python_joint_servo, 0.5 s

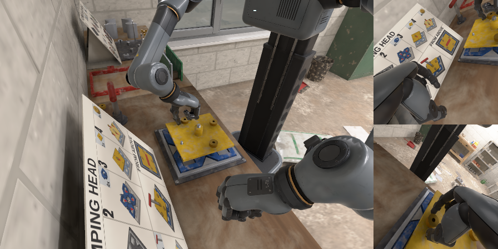R joints 84 13 -125 33 -21 86 35, 537 -6 860, 0 1 -100, -95 31 0, 18, tips 17 23 123, 26 70 125, 6 44 75, -13 40 66. L joints 69 57 -101 42 -21 52 94, 687 327 915, 0 0 -100, -57 82 0, 24, tips 17 -19 124, 26 -74 125, 6 -44 75, -13 -41 66. Torso joints 699. Camera 907 402 1324, -51 -55 -66, -75 66 2
right.servo_j([1.458, 0.230, -2.187, 0.583, -0.375, 1.503, 0.615])
right.gripper.move(0.018)
right.move_thumb(0.017, 0.023, 0.123)
right.move_index(0.026, 0.070, 0.125)
right.move_middle(0.006, 0.044, 0.075)
right.move_ring(-0.013, 0.040, 0.066)
left.servo_j([1.209, 0.993, -1.757, 0.735, -0.369, 0.907, 1.647])
left.gripper.move(0.024)
left.move_thumb(0.017, -0.019, 0.124)
left.move_index(0.026, -0.074, 0.125)
left.move_middle(0.006, -0.044, 0.075)
left.move_ring(-0.013, -0.041, 0.066)
torso.move(0.699)

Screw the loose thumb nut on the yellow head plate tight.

right.servo_j([1.502, 0.006, -2.210, 0.412, -0.817, 1.744, -0.101])
right.move_thumb(0.017, 0.023, 0.124)
right.move_index(0.025, 0.070, 0.125)
left.servo_j([1.213, 0.994, -1.758, 0.737, -0.371, 0.909, 1.651])
torso.move(0.697)
